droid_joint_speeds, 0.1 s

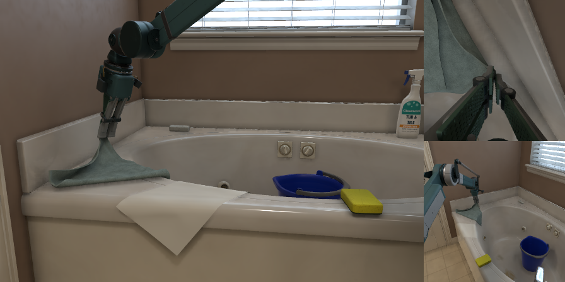R joints -12 75 115 4 71 -88, 1267 273 612, 30 13 -94, 94 14 32, 3. Torso joints 22. Camera 130 692 847, 78 -59 -23, -60 -80 0

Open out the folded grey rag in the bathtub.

[-0.02, 0.30, -0.10, -0.06, -0.18, 0.44, 1.00, 0.000]
